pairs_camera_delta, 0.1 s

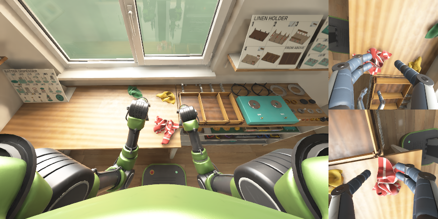R 126 73 797, 0 49 87, -8 87 -49, 56, tips 0 -37 145, 12 36 146, -12 36 146. L -121 26 707, -2 40 92, -12 -91 39, 50, tips 0 34 146, 12 -33 146, -12 -33 146. Base. Head 0 58. Camera 1639, 0 -53 -85

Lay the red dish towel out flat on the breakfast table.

R: position x=-15 y=+18 z=+40 rotation rx=-1.6 ry=-1.1 rz=-1.7 grip=+1 thumb thumb_x=+0 thumb_y=+0 thumb_z=+0 index index_x=+0 index_y=+0 index_z=+0 middle middle_x=+0 middle_y=+0 middle_z=+0 | L: position x=+0 y=+0 z=+0 grip=-1 thumb thumb_x=+0 thumb_y=+0 thumb_z=-1 index index_x=+0 index_y=+0 index_z=+0 middle middle_x=+0 middle_y=+0 middle_z=+0 | base forward=+0 left=+0 turn_left=+0.0
